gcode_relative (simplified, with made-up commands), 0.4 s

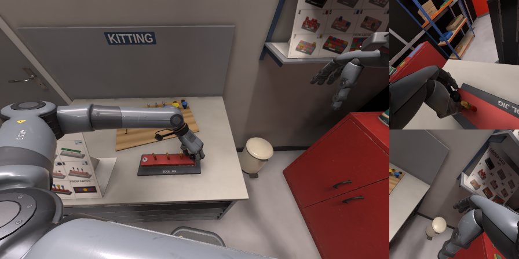R 521 -294 1266, 0 0 -100, 100 0 0, 96, tips 17 -13 122, 29 106 123, 6 107 125, -18 107 121. L 437 82 930, -1 2 -100, 36 93 2, 32, tips 16 -22 123, 26 -70 124, 6 -71 124, -13 -40 66. Base. Head 10 50. Camera 126 14 1499, 63 11 -77, 17 -98 0

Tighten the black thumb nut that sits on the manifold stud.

T2 G91 G1 X0.6 Y-1.1 Z-0.7 A0.2 B-0.1 C36.1 S31.9
